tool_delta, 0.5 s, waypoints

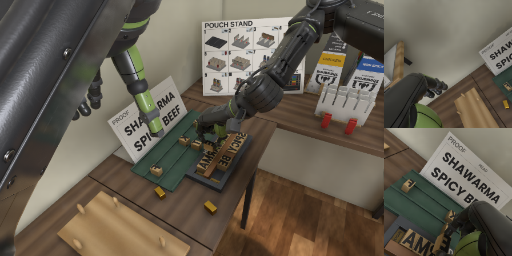R 22 437 455, -7 100 4, -84 -9 53, 13, tips 15 28 124, 15 67 125, 7 45 63, -10 42 56, -22 42 51. L -104 162 229, 0 100 0, 85 0 -53, 96, tips 15 12 123, 21 -106 124, 4 -106 125, -13 -107 122, -28 -104 102. Base. Camera 514, -4 64 77, 100 7 0

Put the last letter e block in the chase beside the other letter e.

R540445514500499499487t501517495i502484496m500499501r499500501l500500500 L500500500500500500500 B500500500
